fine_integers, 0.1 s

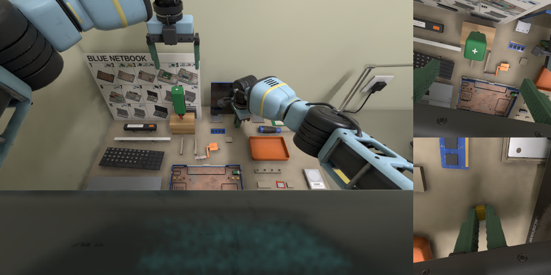R 602 -143 835, 0 0 -100, 97 26 0, 11. L 579 90 1143, 0 0 -100, 0 -100 0, 110. Base. Head 0 54. Camera 107 0 1417, 58 0 -81, 0 -100 0
60168,-14251,83534,19084,24934,-45,1075,57911,8974,114291,31412,25,3,11000,0,0,0,-10,9492

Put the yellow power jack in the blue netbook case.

60167,-14252,83984,19087,24932,-35,0,57912,8971,114294,31410,20,1,11000,-4,6,-1,-21,9492
